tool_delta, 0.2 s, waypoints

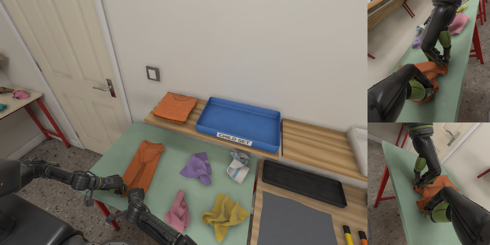R -243 895 402, -5 99 15, -33 -16 93, 0, tips 15 39 126, 20 54 126, 4 53 127, -13 47 121, -27 49 110. L -324 895 450, 12 99 6, -91 14 -40, 0, tips 13 -40 125, 20 -52 126, 4 -51 125, -13 -47 122, -28 -49 109. Base. Camera 923, 0 67 75, 100 0 0

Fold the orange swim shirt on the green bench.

R500500500t503525490i500486495m500490495r500500500l500500500 L497504492t504475489i500516493m500506497r500500500l500500500 B500500500
